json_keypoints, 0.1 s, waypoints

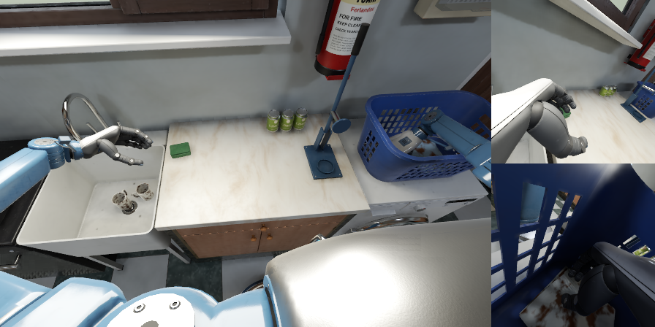R 671 -570 878, 1 1 -100, -26 96 1, 43, tips 21 33 177, 29 97 178, 6 98 178, -18 96 173, -39 98 155. L 673 533 1119, -15 -80 -58, -98 18 1, 75, tips 22 -18 176, 30 -115 178, 5 -115 178, -18 -116 173, -39 -119 155. Camera 122 185 1791, 56 -5 -82, -9 -100 0
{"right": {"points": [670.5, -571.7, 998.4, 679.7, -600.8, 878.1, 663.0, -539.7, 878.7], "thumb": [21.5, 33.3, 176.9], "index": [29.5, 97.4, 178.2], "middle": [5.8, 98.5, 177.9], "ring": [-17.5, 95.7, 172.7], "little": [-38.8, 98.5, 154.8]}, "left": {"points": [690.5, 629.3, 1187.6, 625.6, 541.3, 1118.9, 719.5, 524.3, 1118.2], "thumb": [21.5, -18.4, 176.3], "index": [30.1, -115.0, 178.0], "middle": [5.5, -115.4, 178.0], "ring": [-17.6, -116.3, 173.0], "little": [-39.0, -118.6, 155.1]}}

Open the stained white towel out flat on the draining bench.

{"right": {"points": [670.5, -570.7, 996.2, 678.8, -597.2, 876.2, 664.1, -543.3, 876.3], "thumb": [21.4, 36.6, 176.8], "index": [29.5, 92.7, 178.2], "middle": [5.8, 94.7, 178.0], "ring": [-17.5, 92.3, 172.7], "little": [-38.8, 95.0, 154.8]}, "left": {"points": [690.7, 628.5, 1188.1, 625.6, 540.6, 1119.3, 720.0, 523.8, 1118.2], "thumb": [21.3, -18.1, 176.2], "index": [30.1, -115.4, 178.0], "middle": [5.5, -114.5, 177.7], "ring": [-17.6, -116.2, 173.0], "little": [-39.1, -119.0, 155.3]}}
